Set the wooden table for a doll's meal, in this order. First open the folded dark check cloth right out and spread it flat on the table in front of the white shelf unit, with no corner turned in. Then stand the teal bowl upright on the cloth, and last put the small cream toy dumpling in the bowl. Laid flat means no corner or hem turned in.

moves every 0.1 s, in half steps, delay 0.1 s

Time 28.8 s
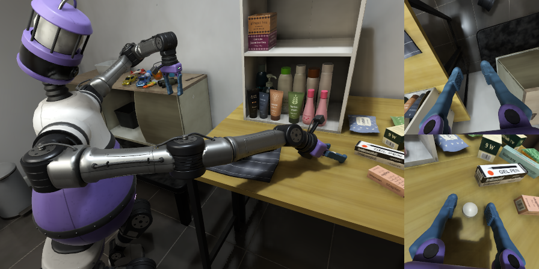C529 R599624420582553522526500403058e482583376 L460586506500600500414500552038e406549562

hold
R500504500500502500460
R500504500500500500490
R500504500500500502460
R502504498500500502460
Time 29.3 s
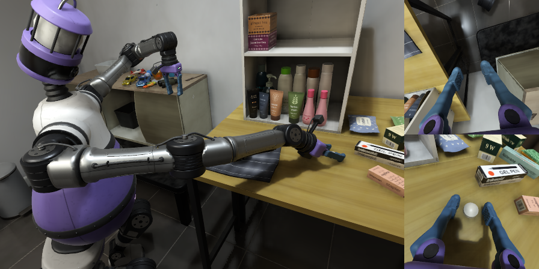C529 R599624420582553522525500403048e482583376 L460586506500600500414500552038e406549562

R500504498500500500460
R500504498500500500460
R500504498500500500490
R500504498500500500490
R500504498500500500490
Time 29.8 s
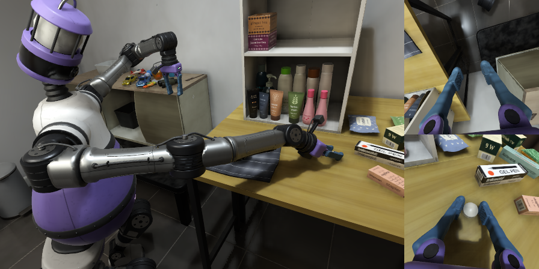C529 R599624420582553522526500403029e482583376 L460586506500600500414500552038e406549562

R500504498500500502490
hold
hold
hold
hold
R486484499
